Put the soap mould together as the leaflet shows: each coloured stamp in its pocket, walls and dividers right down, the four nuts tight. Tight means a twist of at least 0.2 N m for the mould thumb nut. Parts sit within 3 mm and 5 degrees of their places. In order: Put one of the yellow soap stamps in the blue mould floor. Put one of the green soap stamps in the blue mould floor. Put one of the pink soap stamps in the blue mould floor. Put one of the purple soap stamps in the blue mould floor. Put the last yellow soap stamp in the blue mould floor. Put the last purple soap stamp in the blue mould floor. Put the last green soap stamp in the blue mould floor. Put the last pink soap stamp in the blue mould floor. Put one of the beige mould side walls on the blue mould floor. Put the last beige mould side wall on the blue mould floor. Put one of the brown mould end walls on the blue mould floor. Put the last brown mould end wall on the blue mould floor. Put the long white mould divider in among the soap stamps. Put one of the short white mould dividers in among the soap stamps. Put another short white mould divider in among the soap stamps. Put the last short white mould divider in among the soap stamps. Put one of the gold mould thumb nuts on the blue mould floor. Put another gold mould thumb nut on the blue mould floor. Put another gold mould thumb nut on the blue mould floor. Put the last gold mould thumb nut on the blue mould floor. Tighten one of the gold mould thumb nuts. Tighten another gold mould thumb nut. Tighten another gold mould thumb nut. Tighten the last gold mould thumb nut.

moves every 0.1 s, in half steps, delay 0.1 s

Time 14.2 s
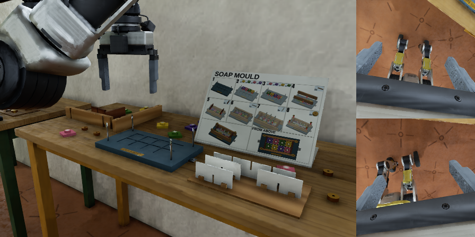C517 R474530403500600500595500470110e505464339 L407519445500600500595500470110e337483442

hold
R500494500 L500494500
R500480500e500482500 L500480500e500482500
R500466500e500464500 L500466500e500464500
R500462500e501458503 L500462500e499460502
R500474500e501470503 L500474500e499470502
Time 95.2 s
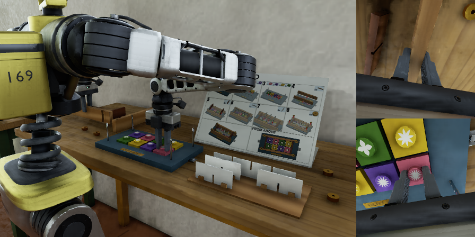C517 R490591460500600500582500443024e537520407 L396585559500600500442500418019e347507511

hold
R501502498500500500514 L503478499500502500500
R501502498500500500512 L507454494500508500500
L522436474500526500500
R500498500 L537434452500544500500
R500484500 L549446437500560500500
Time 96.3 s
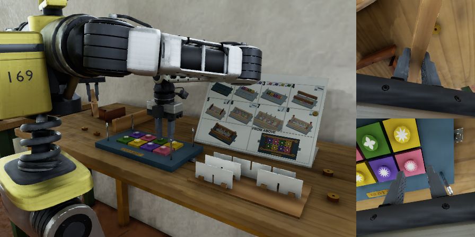C517 R493580458500600500582500443036e540515404 L412567538500600500403500474019e346505510

R574470431e532470401 L557490427500570500500
R575476429 L557490427500568500500e534500529
R575480429 L556490429498568499500e543496533
R577482430 L556492429498570499500e551494536
R577486430 L557492427500570500500e559498537
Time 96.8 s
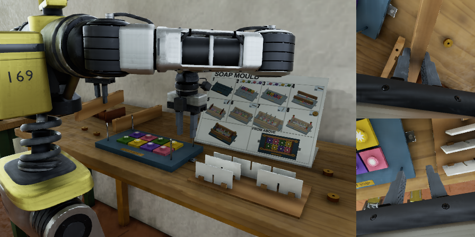C517 R511572440500600501582500443036e546507378 L426565519500600500407500537019e354506517

R576484432 L557490427501568498500e567496537
R573486435 L557490427498568499500e577496535
R567488439 L556492429498570499500e586496532
R551496453 L556492429500570500500e590494527
R533502467 L557492427500568500500e598490523
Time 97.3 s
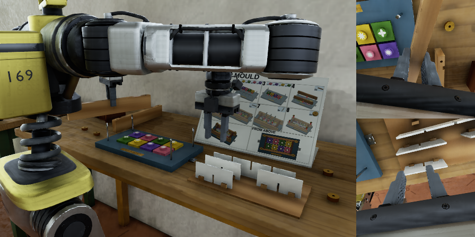C517 R530568422500600501582500443036e543505351 L441563499500600500449500586019e374505526

R516504485 L557490427500568500500
L558490430498570499500
L556494429498570499500
L556496429498568499500
L553500430501566498500
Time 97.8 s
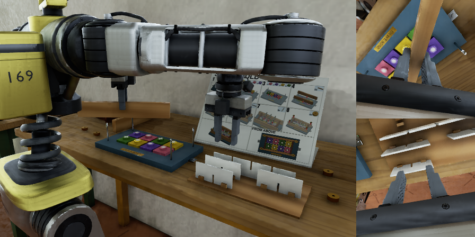C517 R535568418500600500582500443036e541505347 L456561480499600500511500599019e402503528

L551506436501562498500
L537516452498546499500
L524520470498528499500
L511514487500512500500
hold
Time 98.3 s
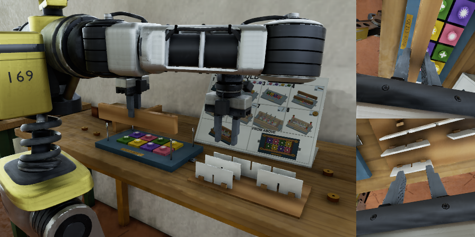C517 R535568418500600500582500443036e541505347 L467564465500600500556500583019e423505523

L500500500
hold
hold
hold
L500510500
L498522499498500499500
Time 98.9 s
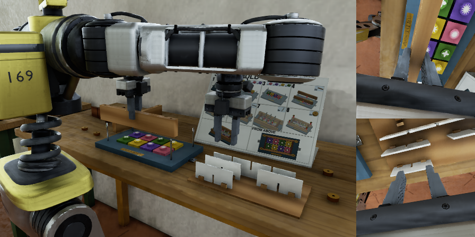C517 R535568418500600500582500443036e541505347 L467565465499600500557500582019e424506523

L498526499
L499520502
L500512500
hold
hold
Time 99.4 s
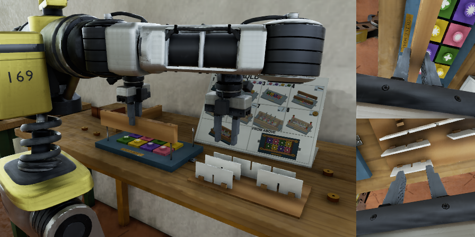C517 R535568418500600500582500443036e541505347 L467570465500600499557501582019e423509523

hold
R508500501500484500500 L501512498
R516500504500464500500 L501528498e503508499
R526502505500442500500 L498540499
R531504507500426500484 L498544499500500500500
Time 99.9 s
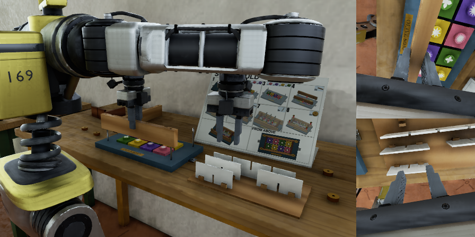C517 R537568419500600500591500458036e541505347 L467574465500600499557501582019e424510522

R538504507500414500500 L500544500
R540504508500408500500 L500540500
R540506508500406500500 L500532500
R539506510500406500500 L500522500
R539506510501410498500
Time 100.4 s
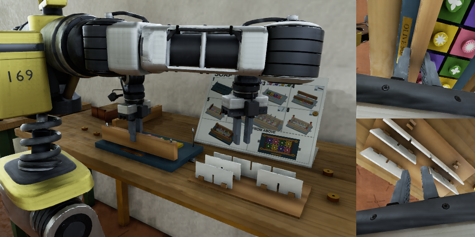C517 R547570421499600500593501536020e542506349 L467585465500600499557501582019e424516522

R536508507501418498500 L500502500500500500517
R528512506501438498500e504498512
R518512504500458500500
R510508502500478500500 L500500500
L500498500
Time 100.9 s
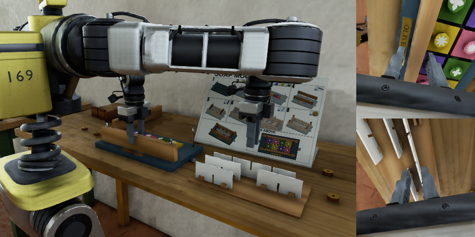C517 R554572422500600500558500582020e543506352 L467586465500600499557501582036e424517522

L500482500
L499464502500502500500
L493454512500508500500
L487452529500520500500
L477460556500538500500
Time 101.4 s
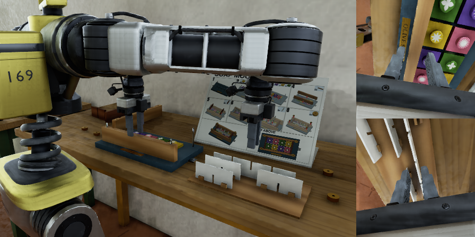C517 R554573422500600500557500582020e543506352 L466578467500600499561500579036e423513523

L466472581500554500500
L459480594500562500500
L459482596500566500510
L461482594502566501500
L461484594502566501500
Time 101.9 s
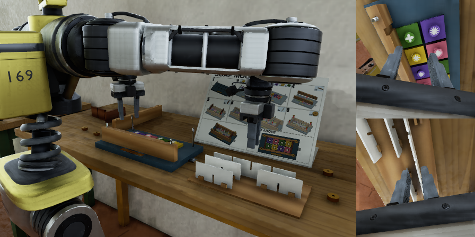C517 R554573422500600500558500582020e543506352 L457571489500600499592500539046e400506528

L459484596502566501500e414482492
L459484596500566500500
L461486594500566500500
L461488594502566501500
L462492593502564501500
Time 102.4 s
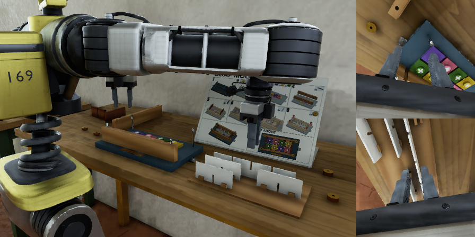C517 R554573422500600500558500582020e543506352 L447567514500600499598499481046e378503527

L463496582500558500500
L474506561500544500500
L484514537502528501500
R500500500 L494512517
L498504506502504501500
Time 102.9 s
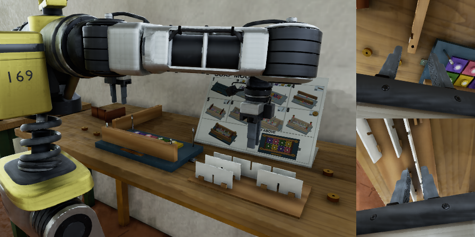C517 R554573422500600500558500582020e543506352 L440568531500600500583500444046e369504524

hold
hold
L510508514
L521516531
L531524548
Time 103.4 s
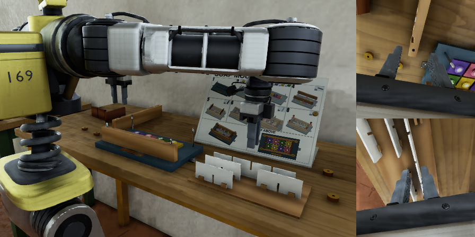C517 R554572422500600500558500582020e543506352 L441569533500600500583500444046e370504524

L541530558e551504517
L543534563e560504516
L544534565
L544534567
L541536562
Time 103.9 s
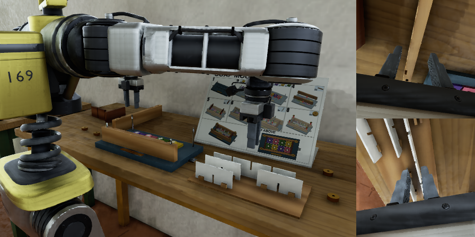C517 R554572422500600500558500582020e543506352 L452578549500600500583500444046e383506528

L530544545
L518550528
L506546513
L503536503
L500522500
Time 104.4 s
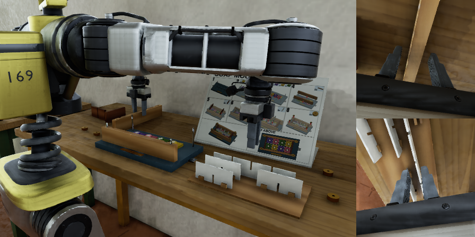C517 R554572422500600500558500582020e543506352 L458589557500600500583500444046e395512528

hold
hold
hold
L502498501500500500460
L502498501500500500460
L500500500500500500462
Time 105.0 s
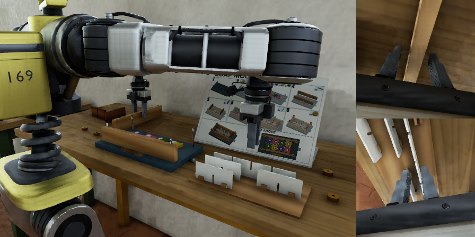C517 R554572422500600500558500582020e543506352 L458591557500600500583500444038e396513528

hold
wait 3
L500488500
L500474500
L502466501
L501470498
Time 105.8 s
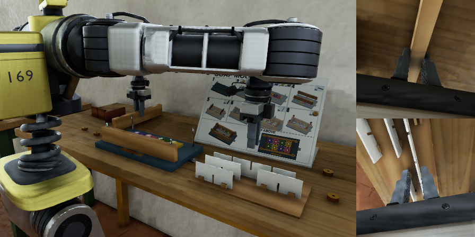C517 R554573422500600500558500582020e543506352 L458589557500600500583500444019e395512528

L500480500
hold
hold
hold
L501478498
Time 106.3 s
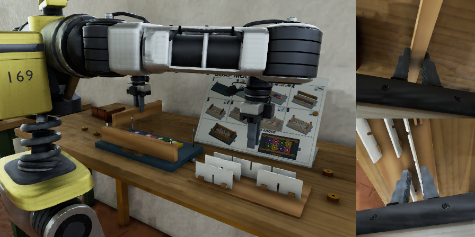C517 R554572422500600500558500582020e543506352 L458585557500600500583500444019e394510528

L501454496500498500500
L506426489500492500500
L511412476500484500500
L523410455500468500500e498458499
L531424433500454500500
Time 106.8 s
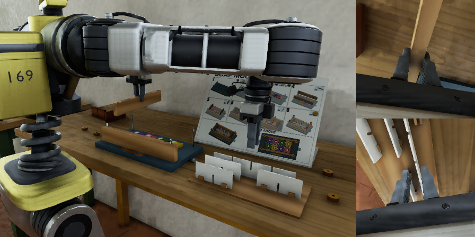C517 R554572422500600500558500582020e543506352 L459569554500600500587500451019e393505529

L540446415500442500500
L543466405500436500500
L545484401500432500500
L545494401500432500500
L545498401500432500500
